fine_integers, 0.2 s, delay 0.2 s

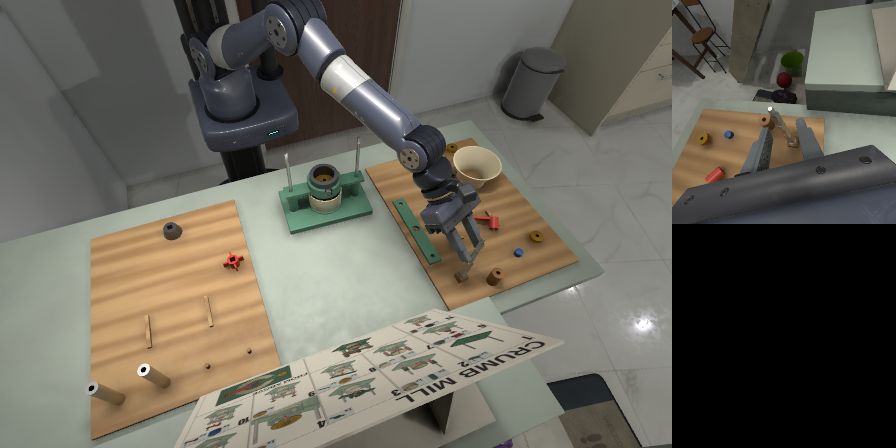R 788 328 959, 68 27 -68, 37 -93 0, 35. Base. Camera 1039 -62 1582, -53 22 -82, 38 93 0
78787,32816,95899,-27078,-5132,-11724,3471,0,0,0

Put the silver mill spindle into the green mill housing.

80323,33454,94144,-27054,-5119,-11776,3219,12,-12,2
